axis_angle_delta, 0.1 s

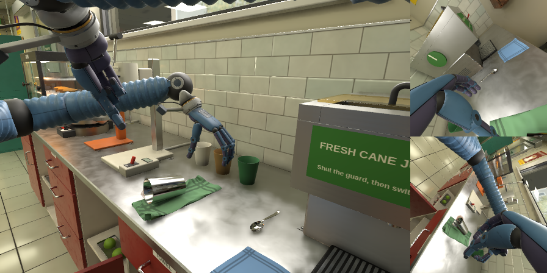R 414 248 1210, 40 -15 -91, 34 94 0, 12, tips 17 22 144, 15 64 142, 6 34 81, -9 32 71. L 710 313 1037, 4 -1 -100, -31 95 -2, 109, tips 15 21 141, 23 -104 142, 6 -103 142, -11 -104 137. Camera 224 -176 1301, 67 69 -27, 72 -70 1

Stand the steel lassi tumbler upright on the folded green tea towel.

right position: 0.0 0.0 0.0; gripper: 1.2; thumb: -0.1 -0.3 -0.1; index: 0.0 0.0 0.0; middle: 0.0 0.0 0.0; ring: 0.0 0.0 0.0
left position: -1.6 1.5 -0.7; rotation: -0.24 -0.75 -0.61 7.4; gripper: 10.8; thumb: 0.0 -0.1 0.0; index: 0.0 0.0 0.0; middle: 0.0 0.0 0.0; ring: 0.0 0.0 0.0
